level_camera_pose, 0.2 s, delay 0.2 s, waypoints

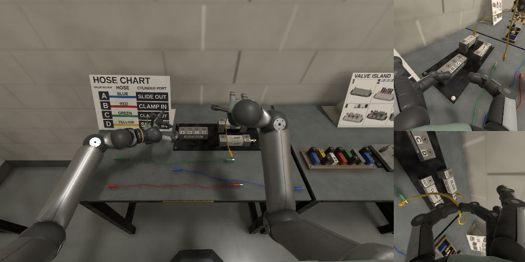R 151 462 499, 8 68 73, 16 -73 66, 0, tips 0 -10 130, 23 77 145, 0 5 131, -23 78 145. L -100 559 500, 76 36 54, 58 0 -81, 29, tips 0 24 129, 23 -102 129, 0 -22 130, -23 -102 129. Base. Camera 720, 0 75 66, 100 0 0
R538615375508568573516427566000t500500500i500500500m500500500r500500500 L475640375576536554558500419029t500500500i500500500m500500500r500500500 B500500500

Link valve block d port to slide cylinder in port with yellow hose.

R538609377508565576516424563000t500506496m500491495 L469639371576536554558500419028 B501500500
